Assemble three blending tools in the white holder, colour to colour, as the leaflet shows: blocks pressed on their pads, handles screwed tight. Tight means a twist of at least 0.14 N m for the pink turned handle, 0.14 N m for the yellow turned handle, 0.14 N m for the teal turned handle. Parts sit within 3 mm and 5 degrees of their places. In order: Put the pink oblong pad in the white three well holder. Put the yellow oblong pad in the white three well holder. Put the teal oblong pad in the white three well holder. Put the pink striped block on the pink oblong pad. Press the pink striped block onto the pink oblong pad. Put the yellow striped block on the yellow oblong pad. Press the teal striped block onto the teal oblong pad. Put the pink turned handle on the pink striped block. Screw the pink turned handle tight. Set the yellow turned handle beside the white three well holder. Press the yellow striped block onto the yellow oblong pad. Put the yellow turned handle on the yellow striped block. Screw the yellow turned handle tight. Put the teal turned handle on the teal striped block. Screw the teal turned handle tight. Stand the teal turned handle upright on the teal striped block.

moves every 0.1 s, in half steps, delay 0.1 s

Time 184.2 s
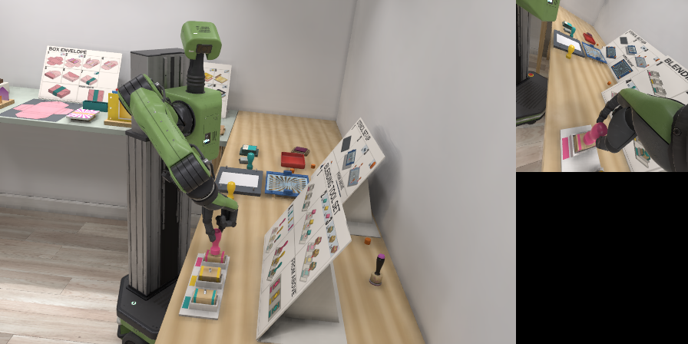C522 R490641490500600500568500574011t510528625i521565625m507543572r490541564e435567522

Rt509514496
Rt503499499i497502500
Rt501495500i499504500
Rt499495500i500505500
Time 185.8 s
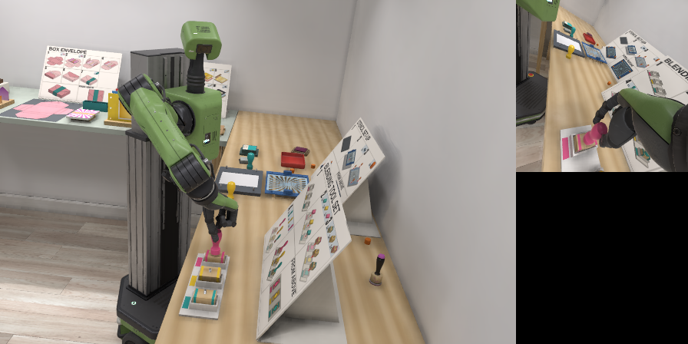C522 R490641490500600500568500574006t503531625i527562626m507543572r490541564e435567522

R500500500500500500500t513510497i493491496
Rt513511496i493490496
Rt512512496i494489496
Rt510514496
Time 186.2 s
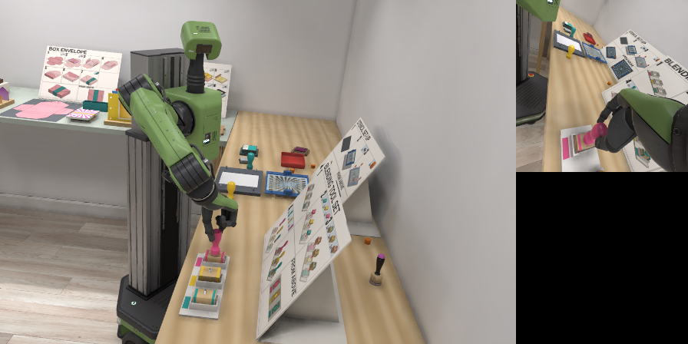C522 R490641490500600500568500574011t511528625i519565625m507543572r490541564e435567522

Rt504500500i497501500
Rt502497499i499504500
Rt501496499i499505500
Rt497497500i503504500
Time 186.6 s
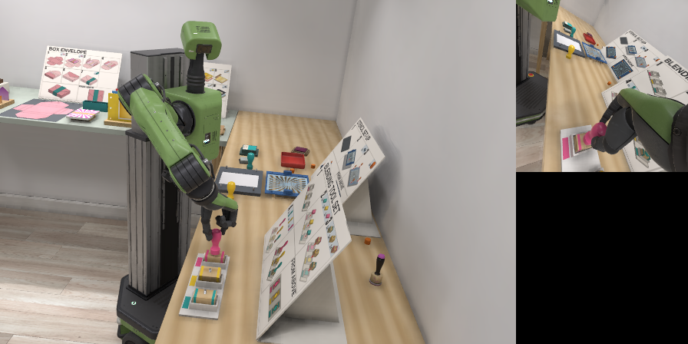C522 R490641490500600500568500574016t517525624i515568625m507543572r490541564e435567522

Rt489500500i510501500
Rt483505500i515495500
Rt483509500i515492500
Rt491509500i508491500
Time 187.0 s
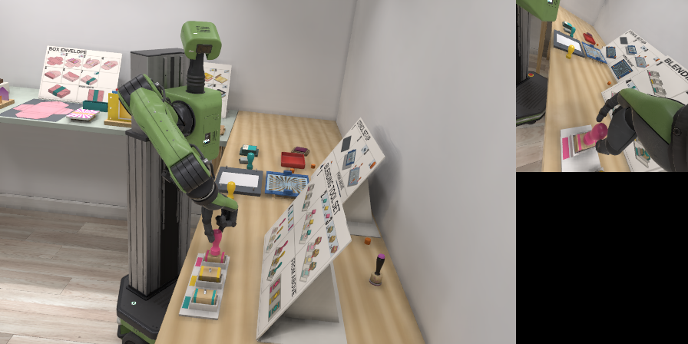C522 R490641490500600500568500574013t501527625i529566625m507543572r490541564e435567522

Rt502511500i500490499
Rt509513499i493488497
Rt511512498i493488496
Rt511507499i494491497
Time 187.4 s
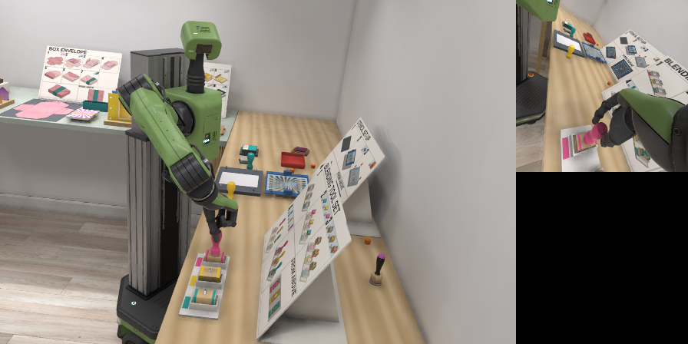C522 R490641490500600500568500574001t500535624i530560625m507543572r490541564e435567522

Rt511506499i494492497
Rt512506499i493492497
Rt513508498i493492496
Rt513509497i493491496
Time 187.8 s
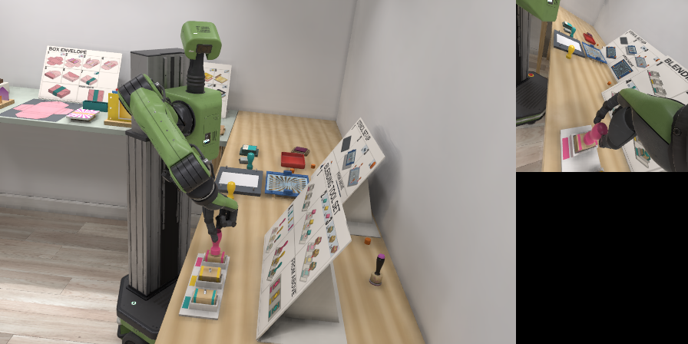C522 R490641490500600500568500574006t503531625i527562626m507543572r490541564e435567522

Rt513511497i493491496
Rt512512496i493490496
Rt511513496
hold
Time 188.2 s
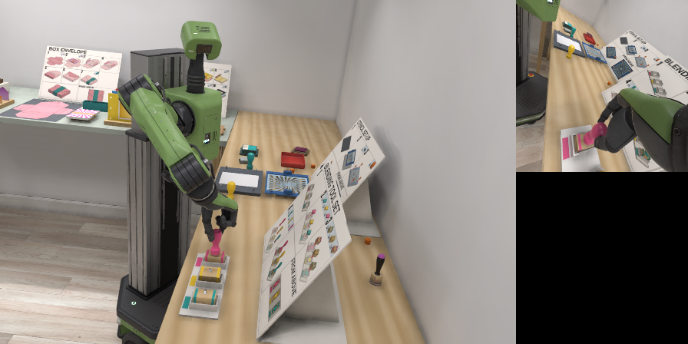C522 R490641490500600500568500574012t514528625i516566625m507543572r490541564e435567522

Rt503498499i498502500
Rt501495499i499505500
Rt498496500i500505500
Rt492498500i507502500
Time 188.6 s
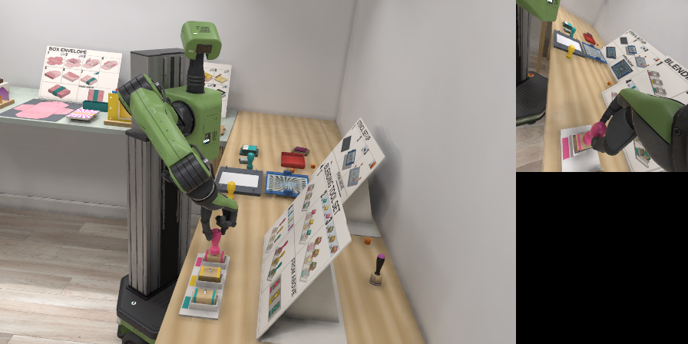C522 R490641490500600500568500574016t517525624i515569625m507543572r490541564e435567522

Rt485503500i513497500
Rt483507500i516493500
Rt488509500i511492500
Rt498510500i503491499
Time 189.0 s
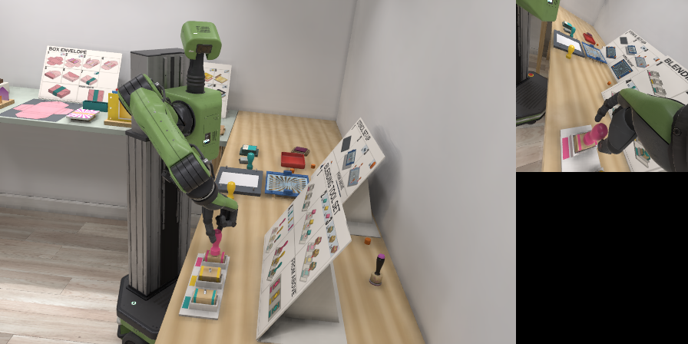C522 R490641490500600500568500574012t500527624i530566625m507543572r490541564e435567522

Rt507512500i496488498
Rt511513499i493487497
Rt511508500i494491498
Rt511507499i494492497
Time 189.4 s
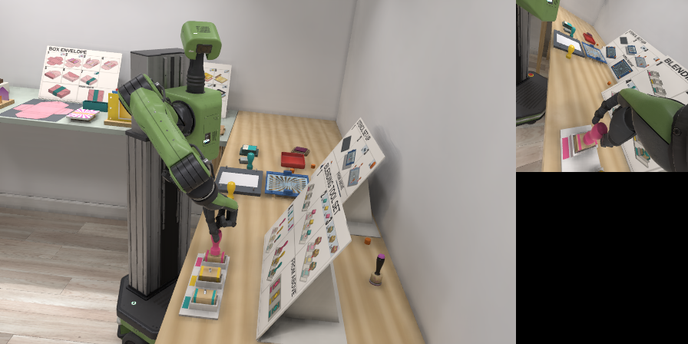C522 R490641490500600500568500574002t501534625i530559625m507543572r490541564e435567522

Ri493492496
Rt512507498i493492496
Rt513509497i493491496
Rt514510496i493491496
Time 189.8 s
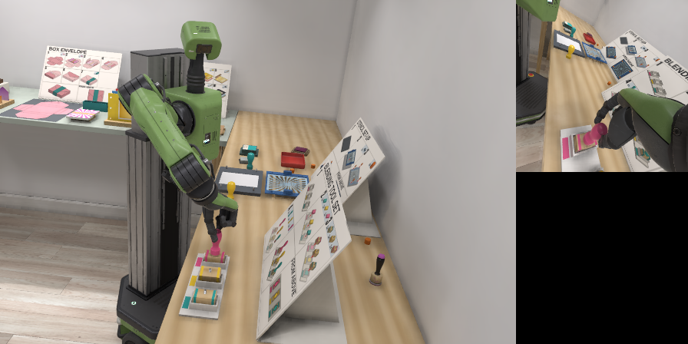C522 R490641490500600500568500574007t504530625i526562625m507543572r490541564e435567522

Rt513511496i493490496
Rt511513496i494489496
Rt509514496
Rt503500500i497502500
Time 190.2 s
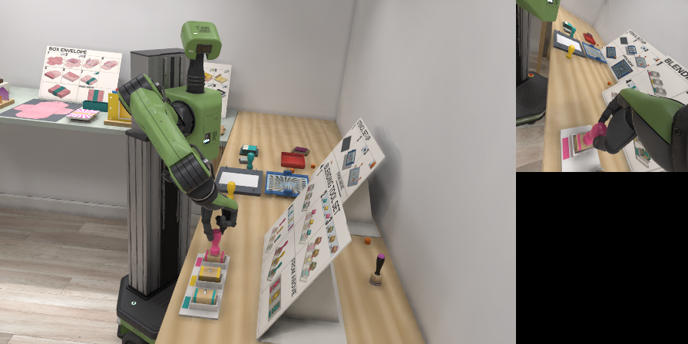C522 R490641490500600500568500574012t514527625i517565625m507543572r490541564e435567522

Rt502497499i499505500
Rt500496499i499505500
Rt495497500i504503500
Rt488500500i511499500
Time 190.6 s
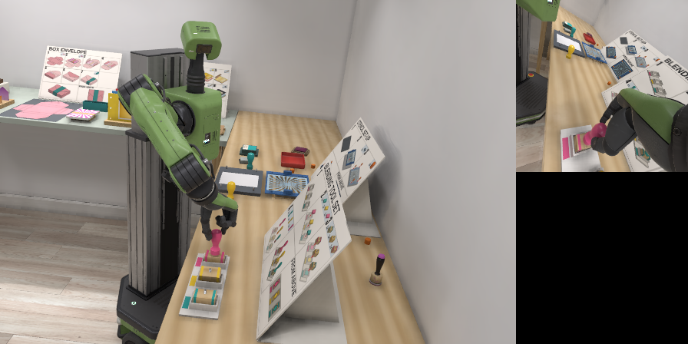C522 R490641490500600500568500574018t516524624i516570625m507543572r490541564e435567522

Rt483506500i516494500
Rt484509500i514492500
Rt493510500i506491499
Rt503511499i498489498
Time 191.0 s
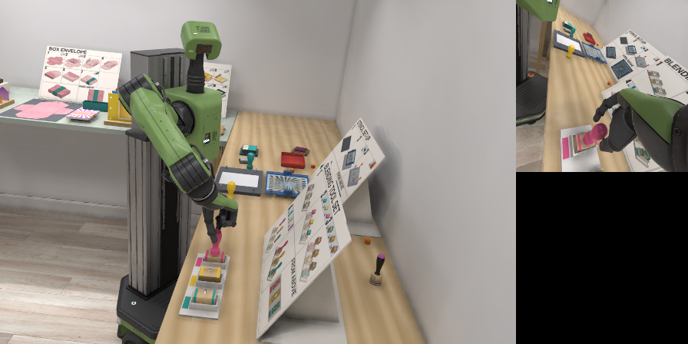C522 R490641490500600500568500574010t498529624i532564625m507543572r490541564e435567522

Rt510513499i493487497
Rt512508500i494491498
Ri494492498
Rt512507499i494492497
